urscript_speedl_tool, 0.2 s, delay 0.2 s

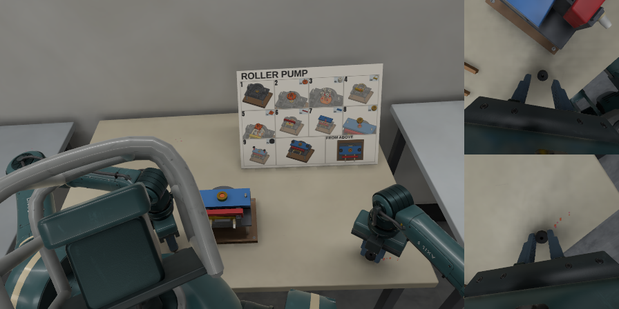R 282 798 438, 0 100 1, 81 1 -59, 24. L -215 764 485, 0 100 1, 38 1 -93, 42. Base. Camera 814, -5 70 71, 100 7 0

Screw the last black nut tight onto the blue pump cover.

speedl(in_tool([-0.012, -0.044, -0.160, 0.00, 0.00, -0.17]), a=5) # right
rq_move(254) # right
speedl(in_tool([-0.001, 0.003, 0.081, 0.00, 0.00, 0.00]), a=5) # left
rq_move(157) # left
set_base([0.000, 0.000, 0.00])
